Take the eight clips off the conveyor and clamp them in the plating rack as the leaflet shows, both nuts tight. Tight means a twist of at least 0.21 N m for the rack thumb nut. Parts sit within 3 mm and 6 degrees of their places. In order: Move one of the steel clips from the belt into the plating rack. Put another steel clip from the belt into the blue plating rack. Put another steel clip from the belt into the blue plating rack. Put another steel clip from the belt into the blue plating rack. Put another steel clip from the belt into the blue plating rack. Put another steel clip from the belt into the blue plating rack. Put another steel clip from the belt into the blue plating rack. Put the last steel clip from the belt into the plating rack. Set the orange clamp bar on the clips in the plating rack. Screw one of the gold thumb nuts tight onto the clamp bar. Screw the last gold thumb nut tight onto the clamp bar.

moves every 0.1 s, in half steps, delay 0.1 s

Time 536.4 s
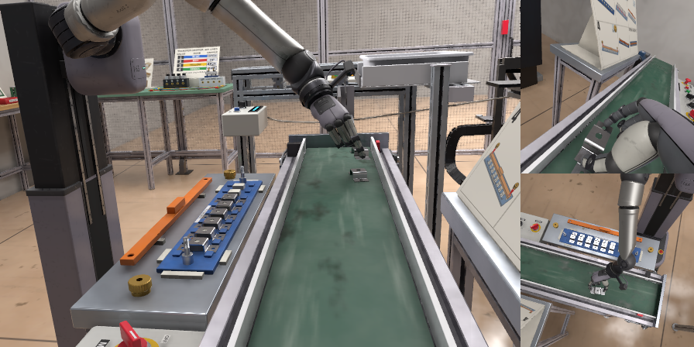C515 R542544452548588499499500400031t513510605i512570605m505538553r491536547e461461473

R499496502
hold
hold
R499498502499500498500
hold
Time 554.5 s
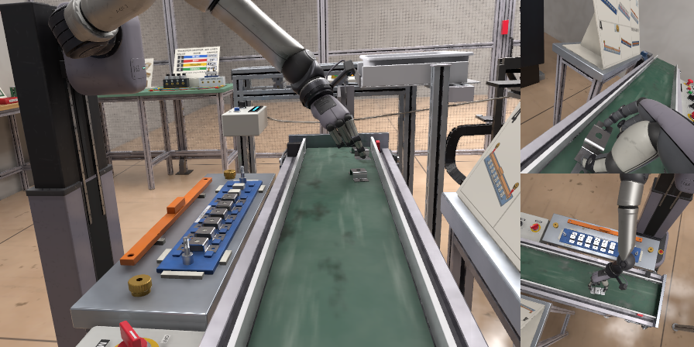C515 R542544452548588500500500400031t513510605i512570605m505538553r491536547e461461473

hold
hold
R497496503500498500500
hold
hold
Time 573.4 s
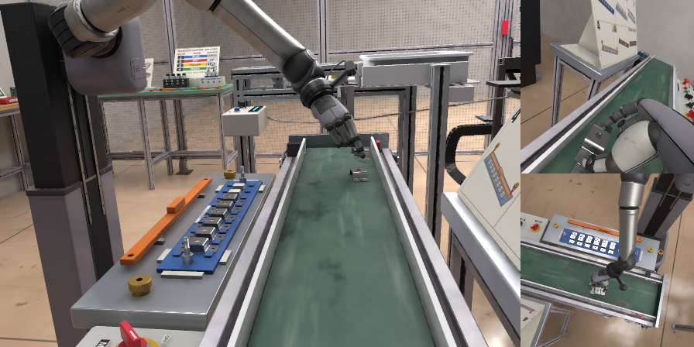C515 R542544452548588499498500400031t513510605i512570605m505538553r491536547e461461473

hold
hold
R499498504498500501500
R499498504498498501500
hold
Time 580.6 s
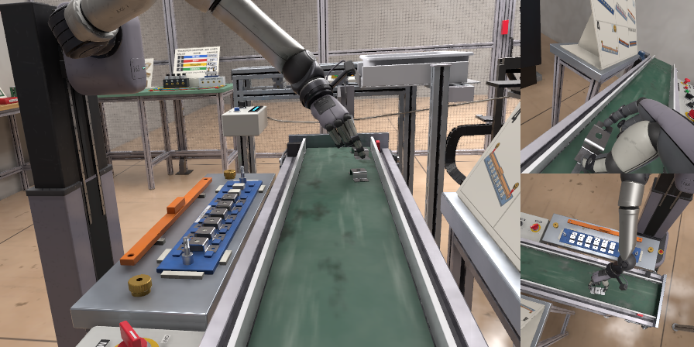C515 R542544452548588499498499400031t513510605i512570605m505538553r491536547e461461473

R499496502500498500500
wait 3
R499498502
hold
R499498502500502500500
hold
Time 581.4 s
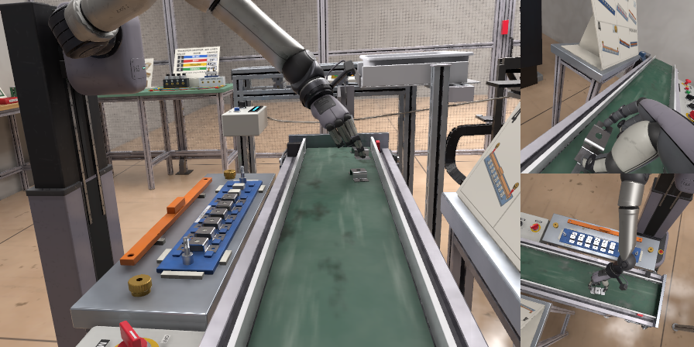C515 R542544452548588499499499400031t513510605i512570605m505538553r491536547e461461473

R499498502
hold
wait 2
R497496503500498500500
hold
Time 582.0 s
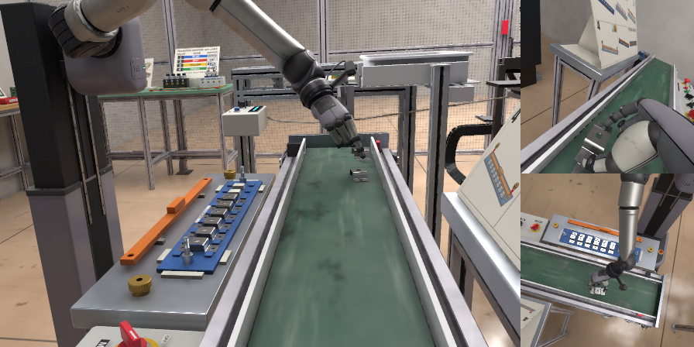C515 R542544452548588499498500400031t513510605i512570605m505538553r491536547e461462473

hold
R499498502
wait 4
R498498501500502500500
hold
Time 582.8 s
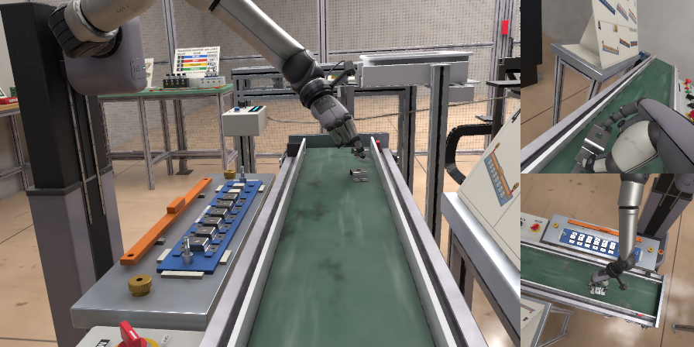C515 R542544452548588499499500400031t513510605i512570605m505538553r491536547e461461473

hold
R499496502
hold
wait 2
R499496504499498498500
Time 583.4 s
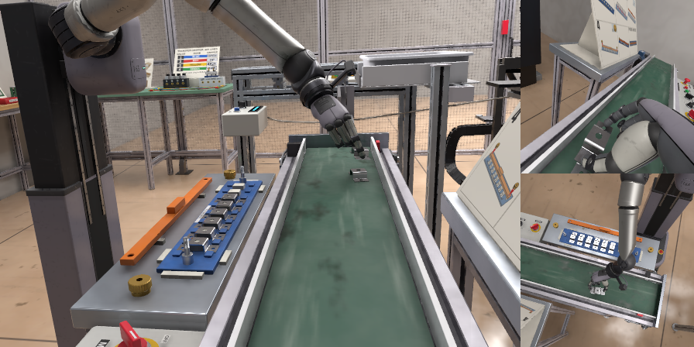C515 R542544452548588499498500400031t513510605i512570605m505538553r491536547e461461473

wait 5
R499498502
hold
hold
R497498503
R496500501501502502500
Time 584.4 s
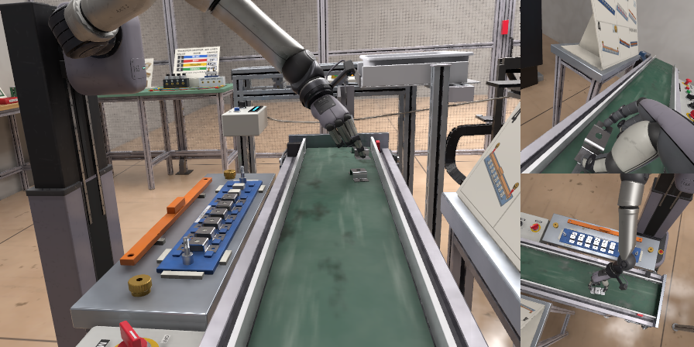C515 R542544452548588499499500400031t513510605i512570605m505538553r491536547e461461473

hold
R499498502
hold
hold
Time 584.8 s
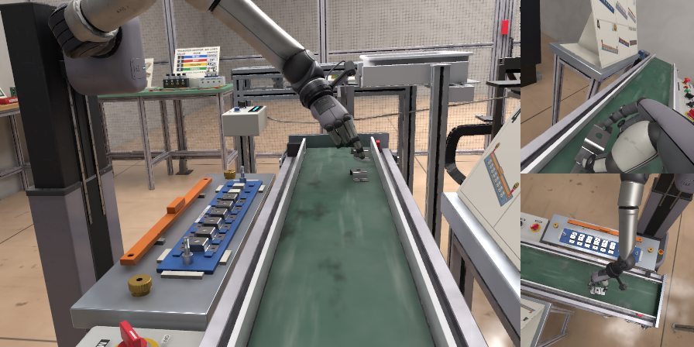C515 R542544452548588499498500400031t513510605i512570605m505538553r491536547e461461473

hold
R499496502499498498500
hold
hold
hold
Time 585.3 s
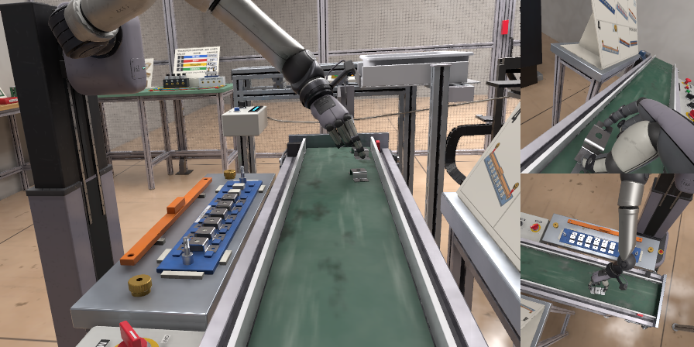C515 R542544452548588500499500400031t513510605i512570605m505538553r491536547e461461473

hold
R499498502500502500500
hold
hold
hold
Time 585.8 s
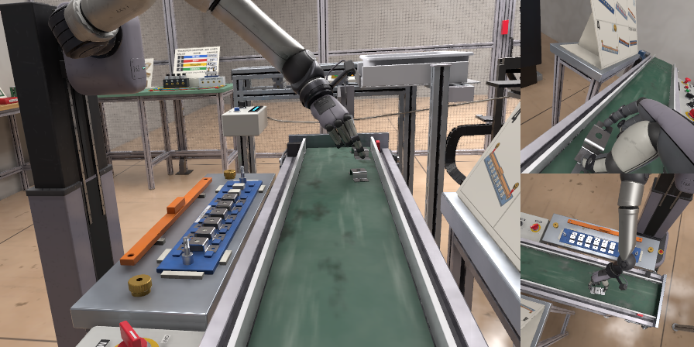C515 R542544452548588499498500400031t513510605i512570605m505538553r491536547e461461473

hold
hold
R499498502498500501500
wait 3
R499496502
hold
hold
R497496503500498500500
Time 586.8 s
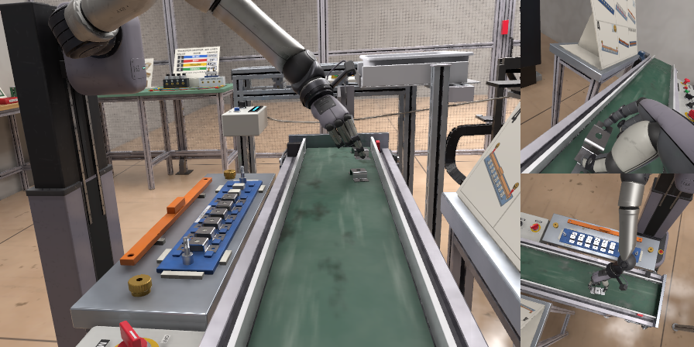C515 R542544452548588499498500400031t513510605i512570605m505538553r491536547e461461473

hold
R497498503502498499500
hold
R499498504500498500500
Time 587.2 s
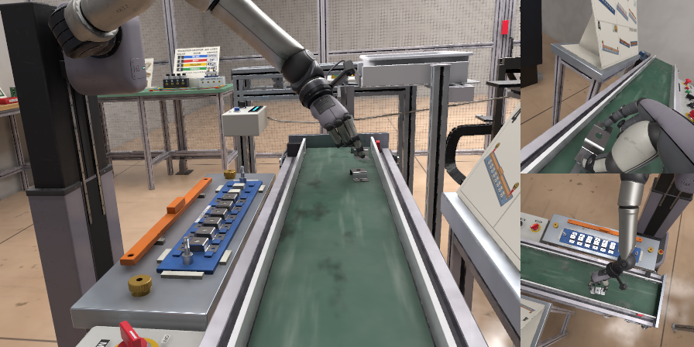C515 R542544452548588500499500400031t513510605i512570605m505538553r491536547e461461473

hold
R499496502
hold
R498496501500502500500
R498498501499504498500
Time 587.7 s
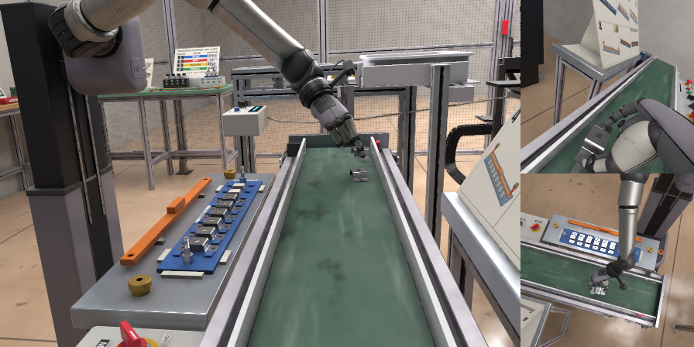C515 R542544453548588500500500400031t513510605i512570605m505538553r491536547e461461473

hold
hold
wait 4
R499498504501498502500
R499498504501496502500
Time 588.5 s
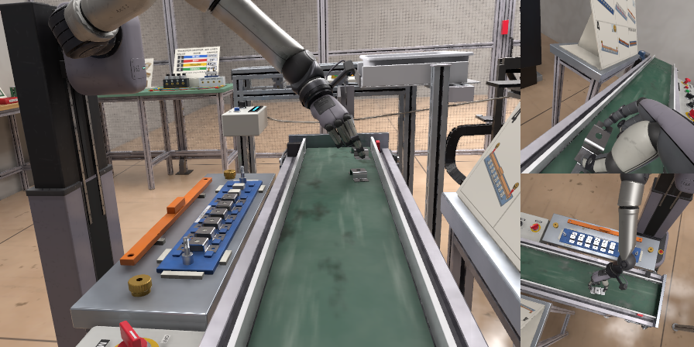C515 R542544452548588499498500400031t513510605i512570605m505538553r491536547e461461473

hold
R499496502
hold
hold
hold
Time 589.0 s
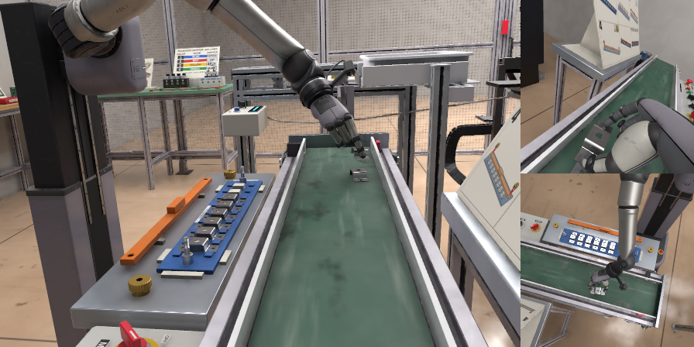C515 R542544453548588500500500400031t513510605i512570605m505538553r491536547e461461473

hold
R499498502498502499500
hold
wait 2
R498498501
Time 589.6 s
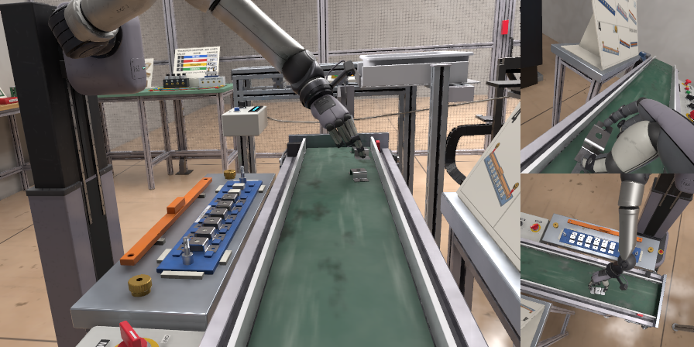C515 R542544453548588499499499400031t513510605i512570605m505538553r491536547e461461473

R498498501502502499500
hold
hold
hold
hold
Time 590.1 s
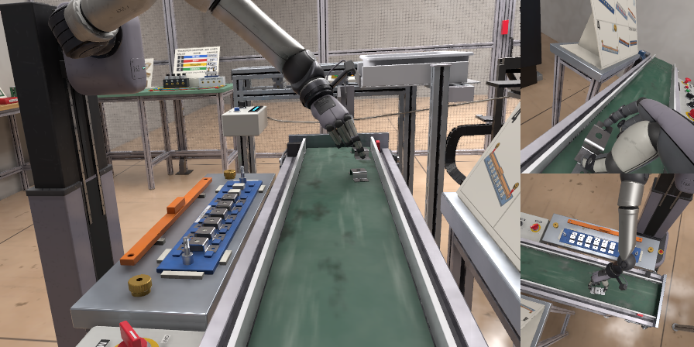C515 R542544452548588499498500400031t513510605i512570605m505538553r491536547e461461473

R499496502498498501500
hold
hold
R499498502500500500500
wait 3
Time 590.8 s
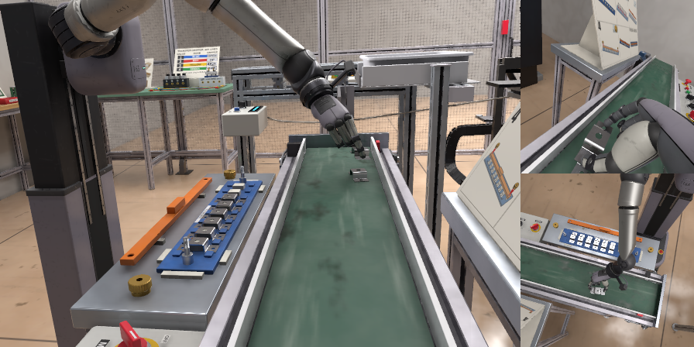C515 R542544452548588499499500400031t513510605i512570605m505538553r491536547e461461473

R499498502500502500500
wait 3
R497496503
hold
hold
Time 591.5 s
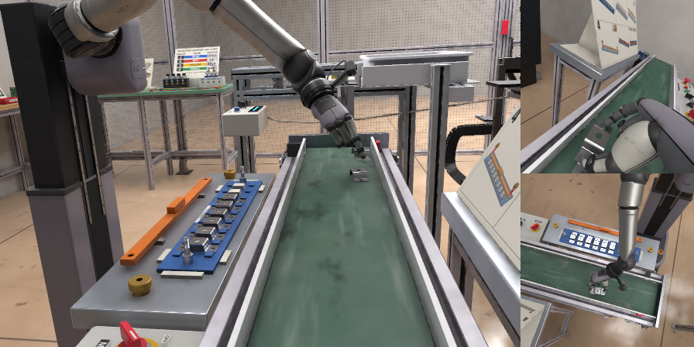C515 R542544452548588499498500400031t513510605i512570605m505538553r491536547e461462473

hold
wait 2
R499498502499498498500
hold
hold
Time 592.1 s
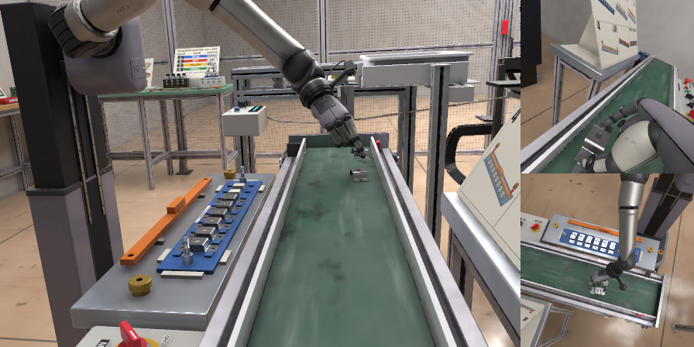C515 R542544452548588499499500400031t513510605i512570605m505538553r491536547e461461473

hold
R499496502500498500500
hold
R499498502501498502500
hold
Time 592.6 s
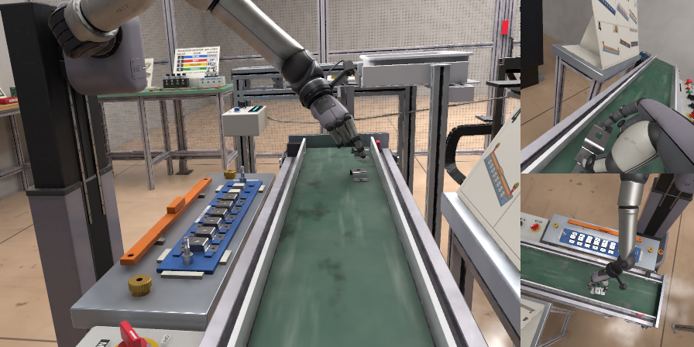C515 R542544452548588500500500400031t513510605i512570605m505538553r491536547e461461473

hold
hold
R499496504499500498500
hold
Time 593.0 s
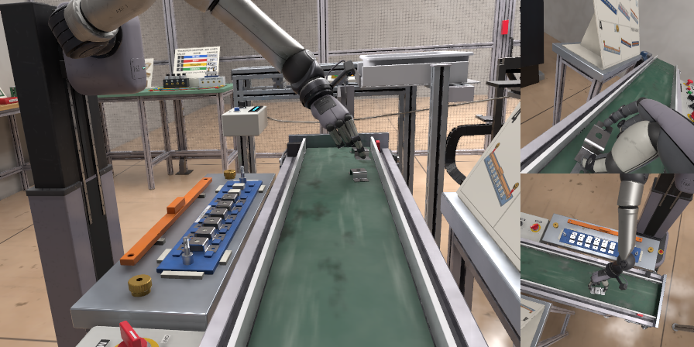C515 R542544452548588500500500400031t513510605i512570605m505538553r491536547e461461473

hold
hold
R497498503500502500500
R496498501500504500500
hold
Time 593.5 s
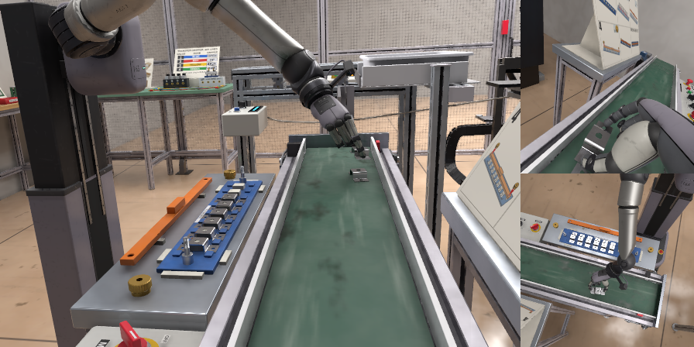C515 R542544453548588500500500400031t513510605i512570605m505538553r491536547e461461473

hold
hold
R499498502498500501500
hold
hold
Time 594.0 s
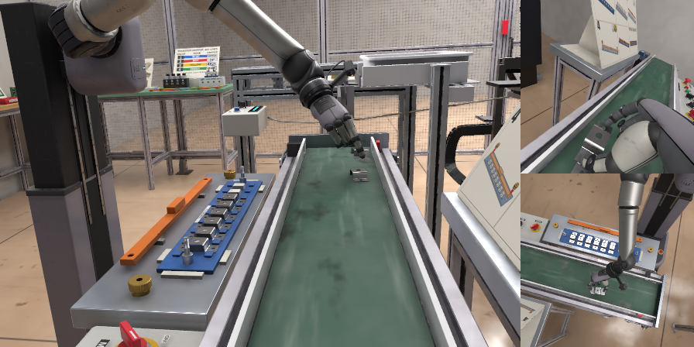C515 R542544452548588499499500400031t513510605i512570605m505538553r491536547e461461473

R501496502
hold
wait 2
R497498503500498500500
hold
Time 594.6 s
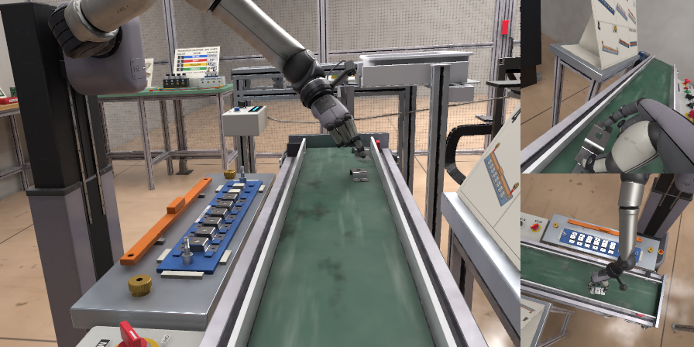C515 R542544452548588499499499400031t513510605i512570605m505538553r491536547e461461473

hold
hold
hold
R499496502502502499500
hold
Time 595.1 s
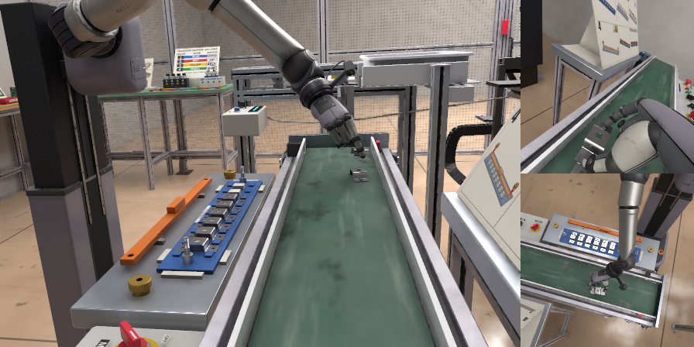C515 R542544452548588499499500400031t513510605i512570605m505538553r491536547e461461473

hold
R499498502
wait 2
R499498502498498499500
hold
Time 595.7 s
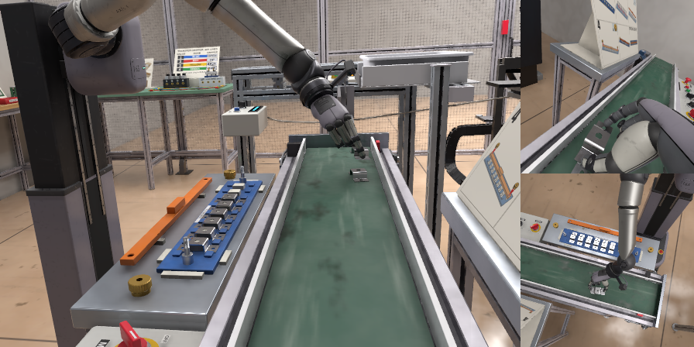C515 R542544452548588500499501400031t513510605i512570605m505538553r491536547e461461473

hold
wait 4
R499496502500502500500
hold
hold
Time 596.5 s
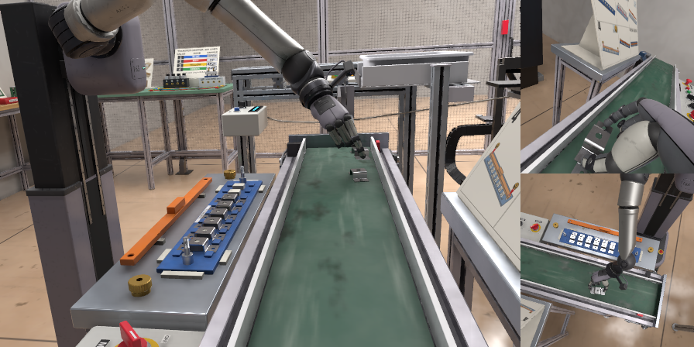C515 R542544452548588499499500400031t513510605i512570605m505538553r491536547e461461473

hold
hold
R499498502501502502500
hold
hold
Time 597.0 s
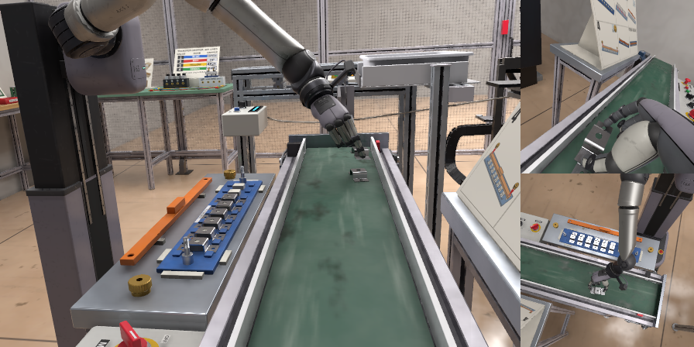C515 R542544452548588499498500400031t513510605i512570605m505538553r491536547e461461473

hold
R499498502499498498500
R499498502499496498500
hold
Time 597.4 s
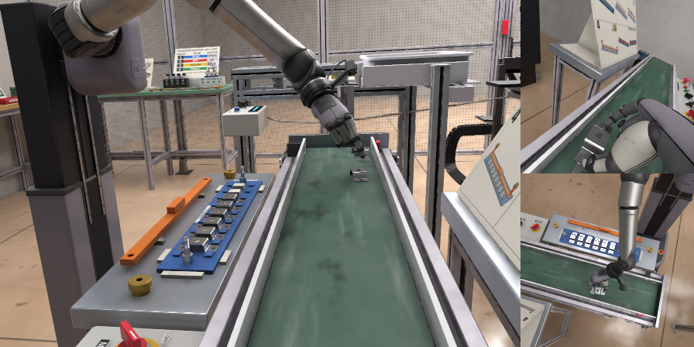C515 R542544452548588499498500400031t513510605i512570605m505538553r491536547e461462473

hold
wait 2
R497496503498502501500
hold
hold
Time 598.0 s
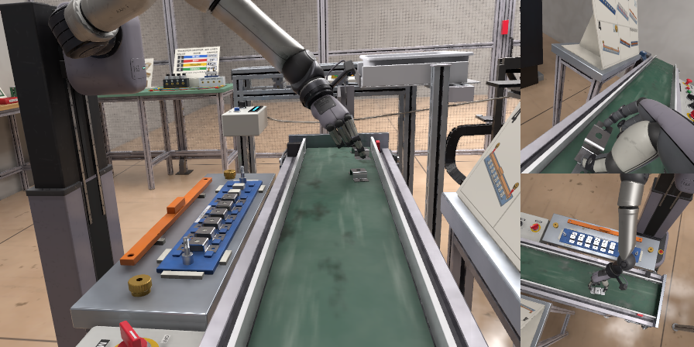C515 R542544452548588499499500400031t513510605i512570605m505538553r491536547e461461473

hold
R499498502
hold
hold
R499498502502500499500
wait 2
